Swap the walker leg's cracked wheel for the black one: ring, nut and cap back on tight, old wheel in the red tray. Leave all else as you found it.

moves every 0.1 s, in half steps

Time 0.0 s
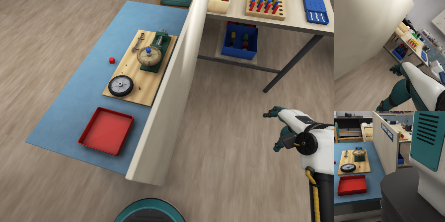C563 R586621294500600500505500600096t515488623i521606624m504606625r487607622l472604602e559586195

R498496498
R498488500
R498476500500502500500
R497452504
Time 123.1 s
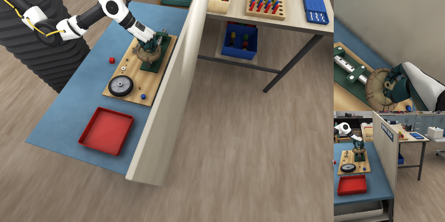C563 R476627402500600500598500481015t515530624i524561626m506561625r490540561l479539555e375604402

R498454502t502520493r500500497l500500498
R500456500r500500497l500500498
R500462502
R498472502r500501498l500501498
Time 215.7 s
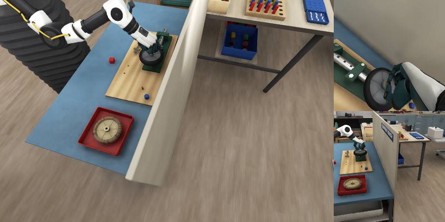C563 R478633401500600501595500469001t518536606i522559609m507544565r490541558l479540553e378608402

R495498505498618500500m500500497r499501498l500501498
R495498505498620502500
R495498505500618502500
R495498505500616502500m500501499r500501499l500501499
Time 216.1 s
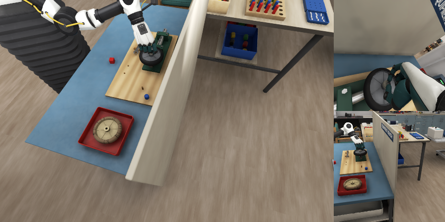C563 R478633401501600501539501408001t518535606i522558608m507544563r490541557l478541551e387604422

R495498505498596502500
R495498505498576502500
R497498504500564502500
R497498504500558502500
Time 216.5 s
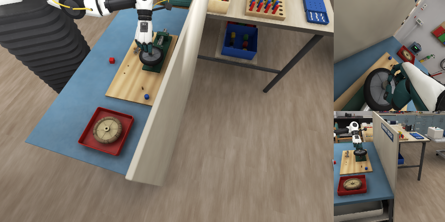C563 R478633402501600500484500401001t518535605i522558608m507545562r490542556l478542551e399590430

R497498504500536502500
hold
hold
hold
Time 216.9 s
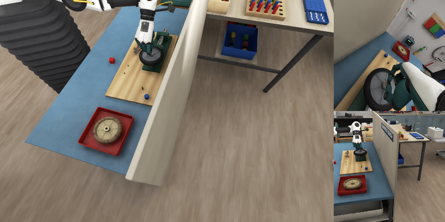C563 R478633402501600500473500404001t518535605i522558608m507545562r490542556l478542551e404583432

R496498501500496500500t501505498i499493496
R498498502500488500500t500500499i500499500
R498498502500466502500t500498500i500502500
R498498502500442502500t500496500i501504500
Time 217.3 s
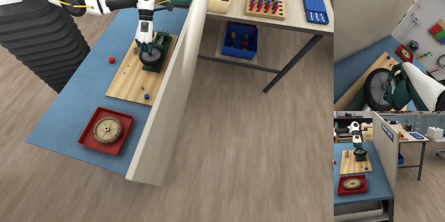C563 R478633402500600500490500401003t518533605i522559608m507545562r490542556l478542551e401588431

R496498501500430500500
R496496499500416500500t500499500i500503500m500500501
R498496498500400500500i499502500m500499502r500499502l500499501
R498496498500390500500t500500501i498501500m500499506r500500504l500498504
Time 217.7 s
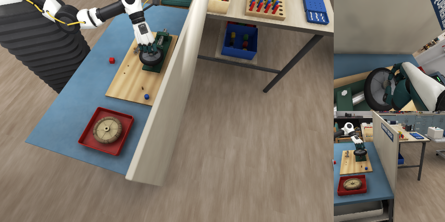C563 R478634402500600500553500415007t518531605i522563608m507544564r490541557l478541551e388603423

R498496500500388498500i497500500m500500506r500499503l501497504
R500496500500388498500m500500506r500499506l501499505
R502496500500388500500i498500500m499500506
R502494502502390500500r500500504l500500503
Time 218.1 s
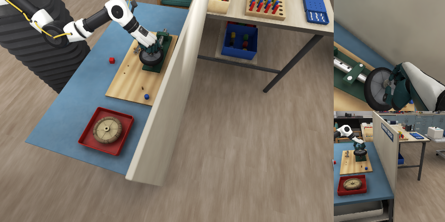C563 R478634401499600499598500481007t518531606i519563608m506544572r490540564l479539557e378608406

R500494502502394500500i499500500r500500502
R500494502502424498500m500500501r500500502l500500502
R500494502502466498500
hold
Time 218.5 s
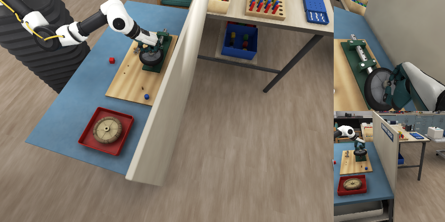C563 R479633402500600499597500525007t518531606i518563608m506544574r490540566l478539559e378604394

hold
hold
hold
R498498500
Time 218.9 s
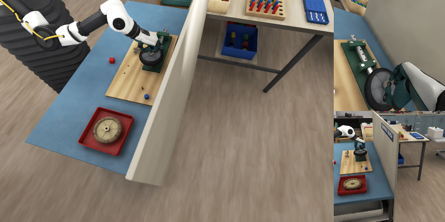C563 R479633402500600500597500525007t518531606i518563608m506544574r490540566l478539559e378604394

R498498500
R498498500
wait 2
R498496502500502500500t500502500i500497500
R498496502500504500500t500505500i500495500
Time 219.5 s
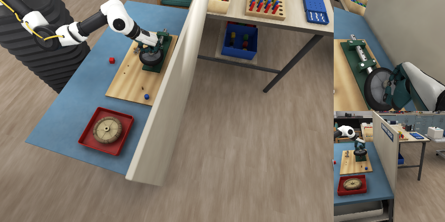C563 R479634401500600500597500524006t518531606i518562608m506544574r490540566l478539559e378604394

R498496502500504500500i501495500
R498496502500512500500i500499500
R496496501500546500500t500499499i500497498
R496498501500584500500t501504497i501493496m500500498r500500498l501500498
